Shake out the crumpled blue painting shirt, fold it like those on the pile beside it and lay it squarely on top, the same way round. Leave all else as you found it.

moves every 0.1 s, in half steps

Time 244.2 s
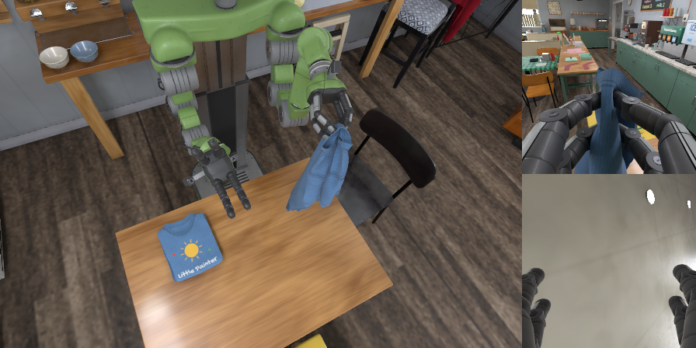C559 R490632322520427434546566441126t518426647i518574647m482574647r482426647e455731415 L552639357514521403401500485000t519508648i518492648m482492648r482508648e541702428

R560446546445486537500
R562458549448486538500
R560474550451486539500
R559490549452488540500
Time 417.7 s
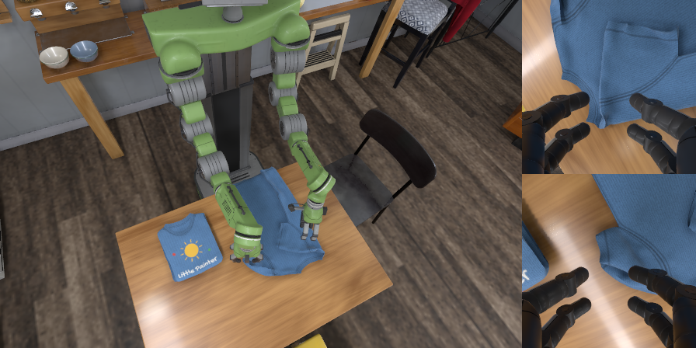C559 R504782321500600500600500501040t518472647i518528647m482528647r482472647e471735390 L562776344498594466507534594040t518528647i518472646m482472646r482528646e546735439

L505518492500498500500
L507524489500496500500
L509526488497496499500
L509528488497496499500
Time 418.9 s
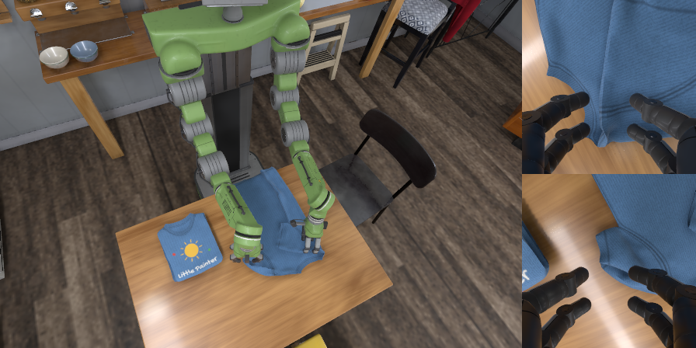C559 R504781321500600500600500501040t518472647i518528647m482528647r482472647e471736390 L566793336499594466503534594040t518528647i518472646m482472646r482528646e548738433

L500516496500498500500
L500510496
L500508496
L500504493
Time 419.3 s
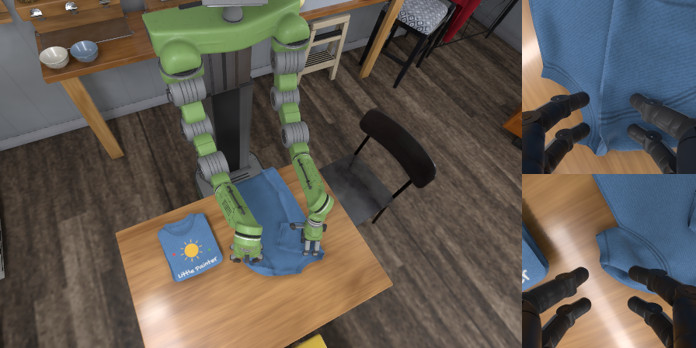C559 R504782321500600500600500501040t518472647i518528647m482528647r482472647e471736390 L566796335499594466502534594040t518528647i518472646m482472646r482528646e548738432

L501500490
L502498487
L501498486
L501498483
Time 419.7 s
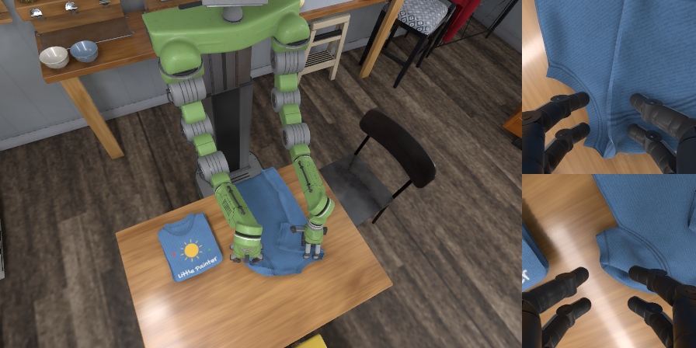C559 R504781321500600500600500501040t518472647i518528647m482528647r482472647e471736390 L566796332499594466502534594040t518528647i518472646m482472646r482528646e549737428

L503496482
L503496482
L503498482
L502498480
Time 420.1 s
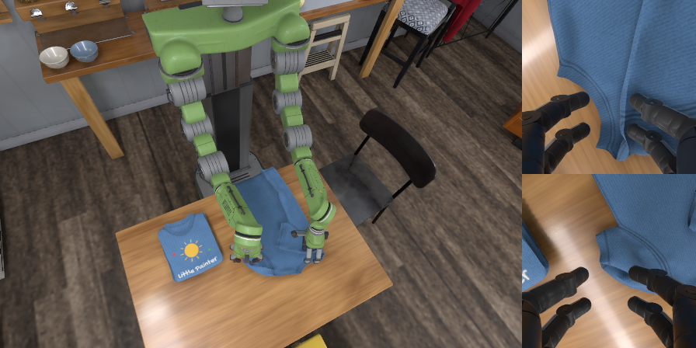C559 R504781321500600500600500501040t518472647i518528647m482528647r482472647e471736390 L567796327499594466502534594040t518528647i518472646m482472646r482528646e550734424

L502498480
L503498482
L504498484
L503498486
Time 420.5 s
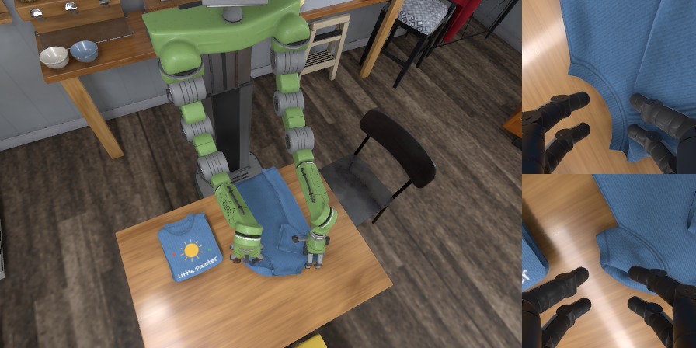C559 R504781321500600500600500501040t518472647i518528647m482528647r482472647e471736390 L567796322499594466502534594040t518528647i518472646m482472646r482528646e551730419

L503498489
L502498492
L503496493
L502490496
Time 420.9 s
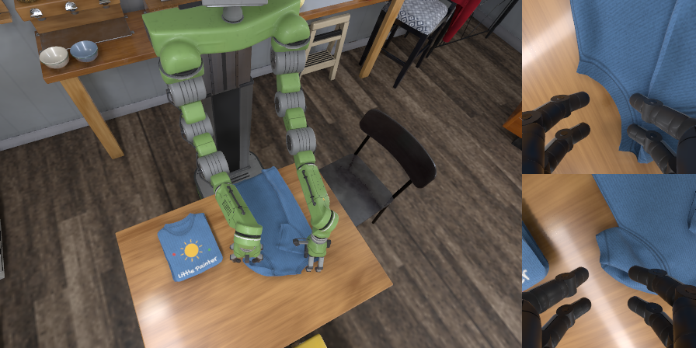C559 R504781321500600500600500501040t518472647i518528647m482528647r482472647e471736390 L568796320499594466502534594040t518528647i518472646m482472646r482528646e552728416

L502482499
L502470499
L503462501
L503460501
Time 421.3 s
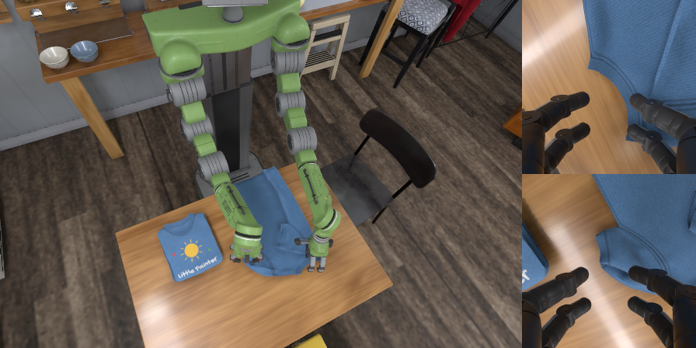C559 R504781321500600500600500501040t518472647i518528647m482528647r482472647e471736390 L569791319499594466502534594040t518528647i518472646m482472646r482528646e552726416

L502462503
L504466507
L506470510
L509472518503498501500
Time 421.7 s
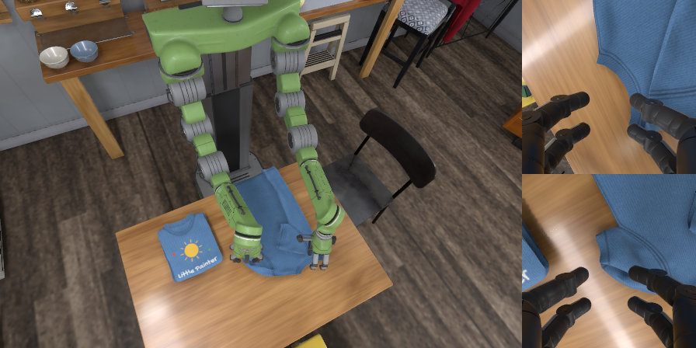C559 R504782321500600500600500501040t518472647i518528647m482528647r482472647e471736390 L570784320499594466502534594040t518528647i518472646m482472646r482528646e552724417

L513470525504496500500
L517470532504494500500
L520470537505492501500
Re502498496 L521472543507492500500e508502514
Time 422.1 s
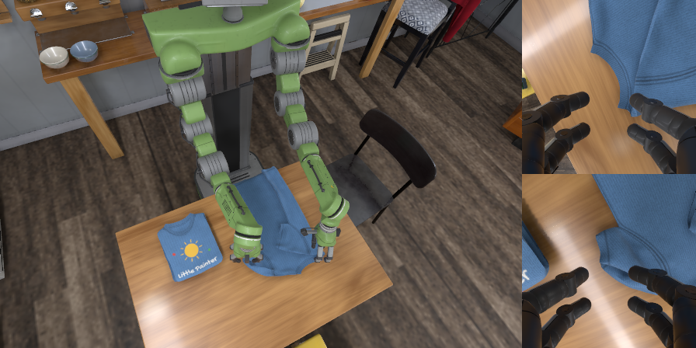C559 R504781321500600500600500501040t518472647i518528647m482528647r482472647e471735390 L573777326501595469498531595040t518528647i518472646m482472646r482528646e553723420

L525472546507492500500
L526474547508492502500
L528474551510490501500
L528474555510490501500
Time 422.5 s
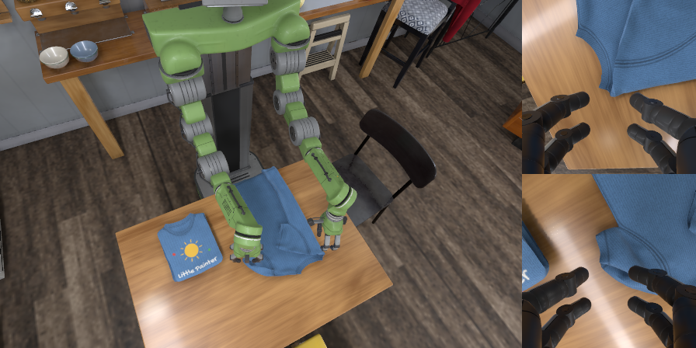C559 R504781321500600500600500501040t518472647i518528647m482528647r482472647e471735390 L579772336502597474492526596040t518528647i518472646m482472646r482528646e554723425

L529474557510490501500
L530476559512490500500
L529478557512490500500
L530480559510488501500
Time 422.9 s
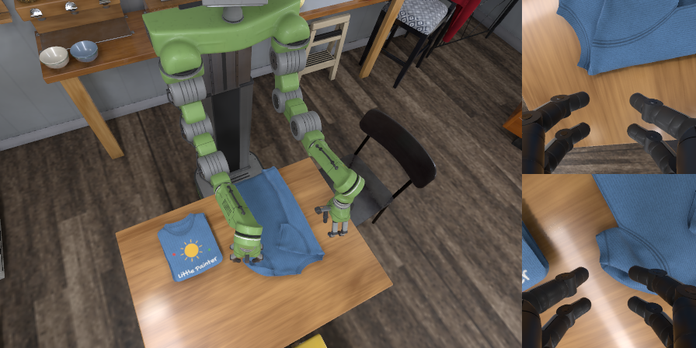C559 R504781321500600500600500501040t518472647i518528647m482528647r482472647e471735390 L585767348504598481485520597040t518528647i518472646m482472646r482528646e556722431

L529482557510488501500
L528484555510490501500
L526484552510492501500
L524488548510492501500
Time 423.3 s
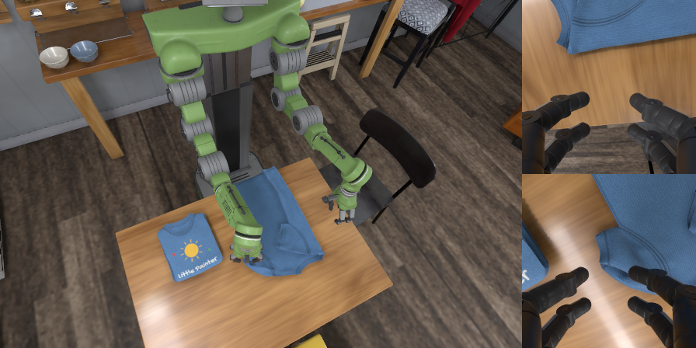C559 R504781321500600500600500501040t518472647i518528647m482528647r482472647e471735390 L591763360504599487477514596040t518528647i518472646m482472646r482528646e558720436

L521490543509492499500
L512494528
hold
hold
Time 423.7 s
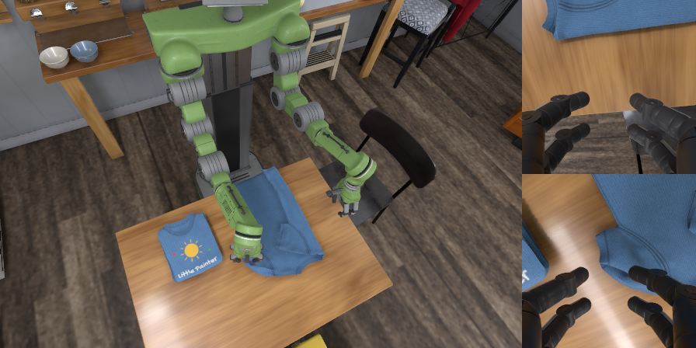C559 R504781321500600500600500501040t518472647i518528647m482528647r482472647e471735390 L594762366505599491474510596040t518528647i518472646m482472646r482528646e558719439

hold
hold
R501498502498490504500
R505498501495478508500
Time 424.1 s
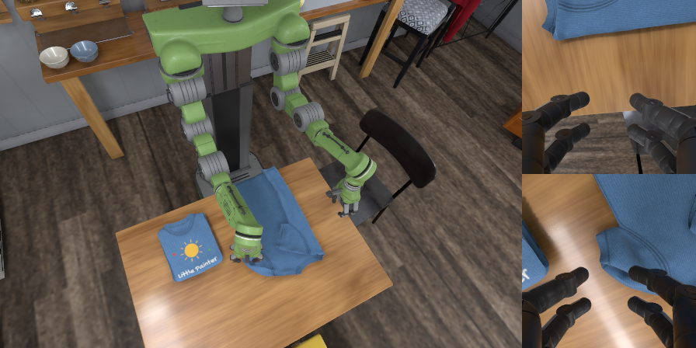C559 R504782321499600499600501504040t518472647i518528647m482528647r482472647e472736390 L594762365505599491474510596040t518528647i518472646m482472646r482528646e558718439

R507500500493470511500
R504500500493468511500
R504502500493466511500
R504502500491466512500
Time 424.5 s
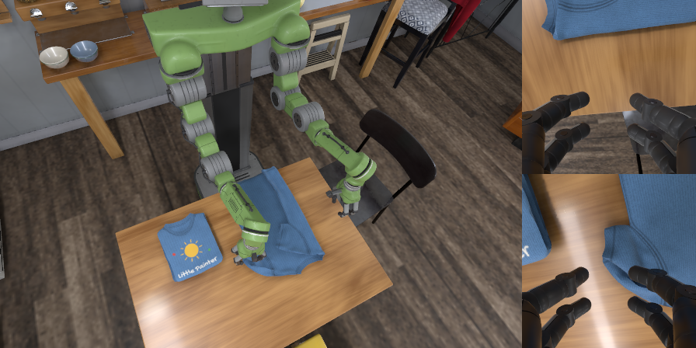C559 R505782321492599493596510527040t518472647i518528647m482528647r482472647e474737391 L594762365505599491474510596040t518528647i518472646m482472646r482528646e558718439

R505502501492464514500
R505504501494464513500
R504504500493464511500
R504504500491464512500
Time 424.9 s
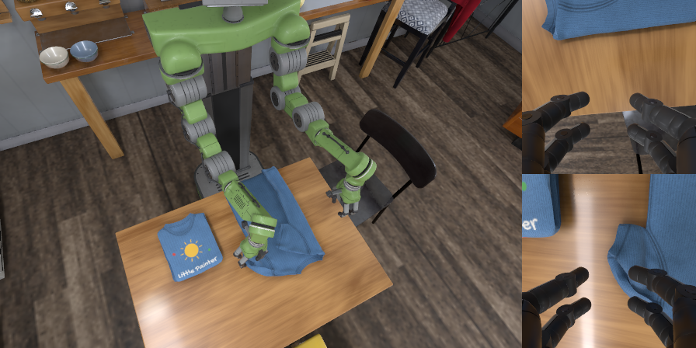C559 R507783320486598485584520551040t518472647i518528647m482528647r482472647e476741393 L594762365505599491474510596040t518528647i518472646m482472646r482528646e558718439

R504504500491466512500
R504504500493468511500
R504506500493468511500
R503506498493470511500
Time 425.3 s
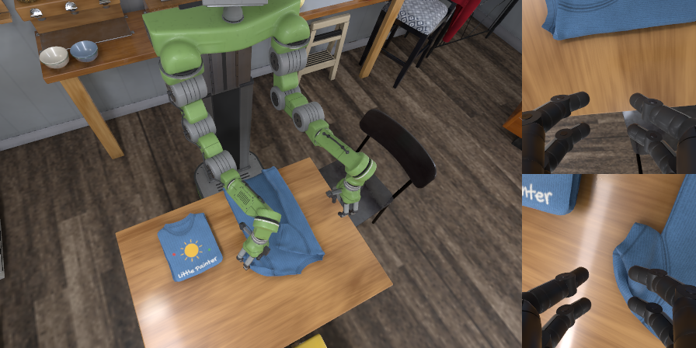C559 R508784319482595475566530569039t518472647i518528647m482528647r482472647e477745396 L594762365505599491474510596040t518528647i518472646m482472646r482528646e558718439

R502506499494474510500
R503506501495476508500
R503510501494480506500
R502508499496484505500
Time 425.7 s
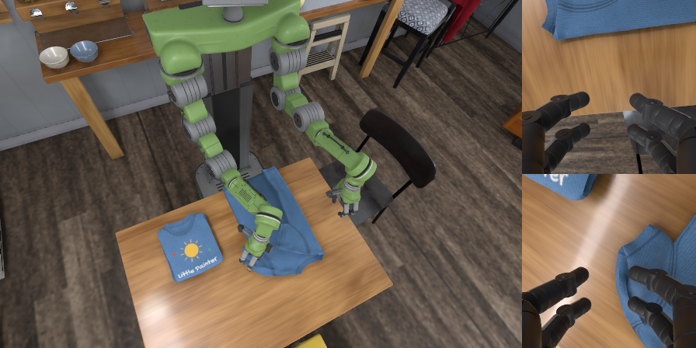C559 R508786318481593468551537578039t518472647i518528647m482528647r482472647e477748399 L594762365505599491474510596040t518528647i518472646m482472646r482528646e558718439

R500508500498490504500
R500508500499494503500
R500514500498496501500
R500518500
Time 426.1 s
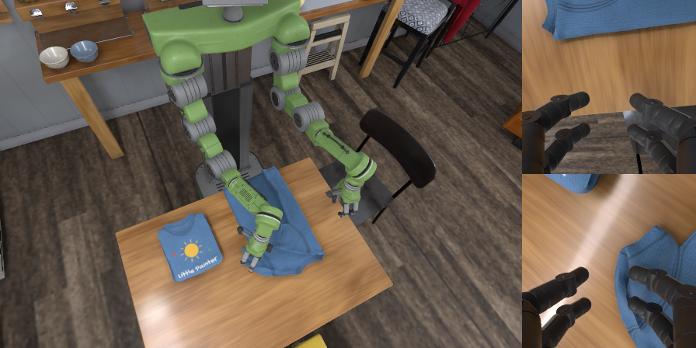C559 R509788318481592466545539580040t518472647i518528647m482528647r482472647e477749400 L594762365505599491474510596040t518528647i518472646m482472646r482528646e558718439

R497524499
R497528499
R497524499
R496518498
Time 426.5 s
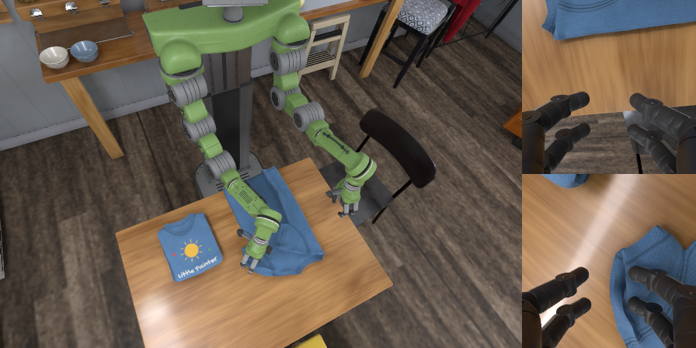C559 R509794317481592466545539580039t518472647i518528647m482528647r482472647e476751401 L594762365505599491474510596040t518528647i518472646m482472646r482528646e558718439

R495510496
R494502494
R492500491
R491500489
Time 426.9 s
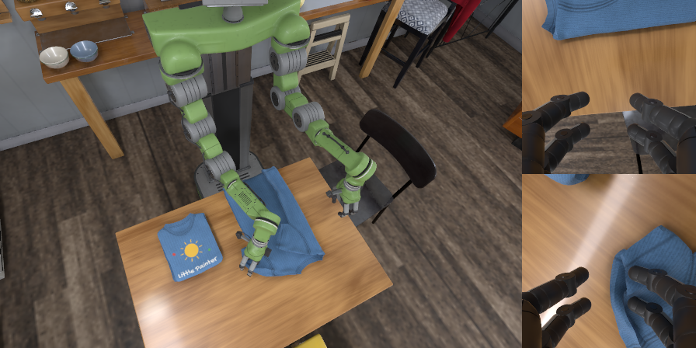C559 R508796316481592466545539580039t518472647i518528647m482528647r482472647e476751400 L594762365505599491474510596040t518528647i518472646m482472646r482528646e558718439

R489500486
R490500483
R489500481
R488500479
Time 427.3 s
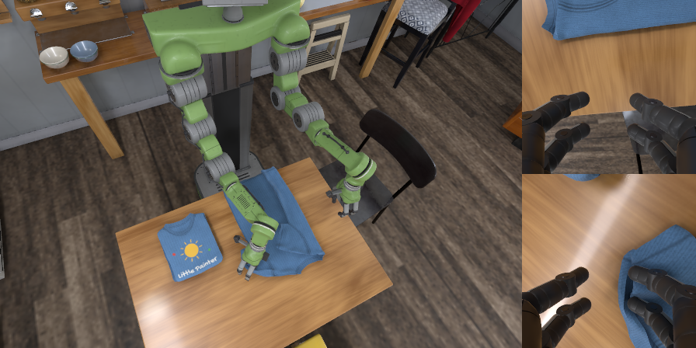C559 R505796312481592466545539580039t518472647i518528647m482528647r482472647e476750397 L594762365505599491474510596040t518528647i518472646m482472646r482528646e558718439

R488500479
R488498479
R487500482
R488498484
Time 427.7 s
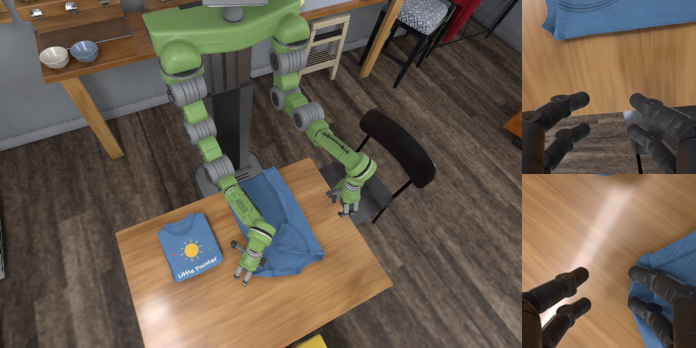C559 R503796307481592466545539580039t518472647i518528647m482528647r482472647e475748394 L594762365505599491474510596040t518528647i518472646m482472646r482528646e558718439

R490498487
R491498489
R492498491
R494496494
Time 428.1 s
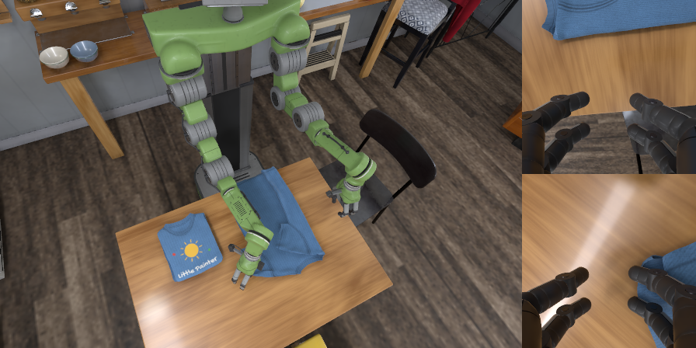C559 R501796304481592466545539580039t518472647i518528647m482528647r482472647e475747392 L594762365505599491474510596040t518528647i518472646m482472646r482528646e558718439

R495488499
R496476500
R498462501
R498454501
